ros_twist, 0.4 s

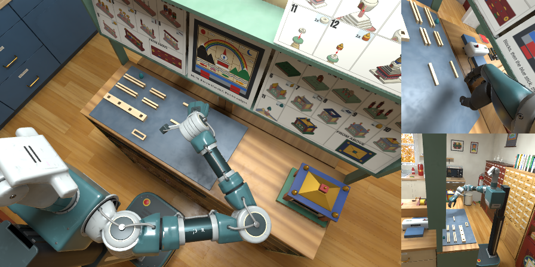R 512 -76 138, 13 -5 -99, 78 63 7, 38, tips 15 20 124, 24 73 126, 7 73 125, -10 40 66, -22 39 59. Base. Camera 183 -367 1027, 30 26 -92, 57 -82 -5

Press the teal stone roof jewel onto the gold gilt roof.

twist: {linear: {x: 0.028, y: 0.294, z: -0.049}, angular: {x: -0.03, y: -0.07, z: 0.45}}
gripper: {position: 0.038}
thumb: {thumb_x: 0.000, thumb_y: 0.000, thumb_z: 0.000}
index: {index_x: 0.000, index_y: 0.000, index_z: 0.000}
middle: {middle_x: 0.000, middle_y: 0.000, middle_z: 0.000}
ring: {ring_x: 0.000, ring_y: 0.000, ring_z: 0.000}
little: {little_x: 0.000, little_y: 0.000, little_z: 0.000}
cmd_vel: {linear: {x: 0.000, y: 0.000}, angular: {z: 0.000}}
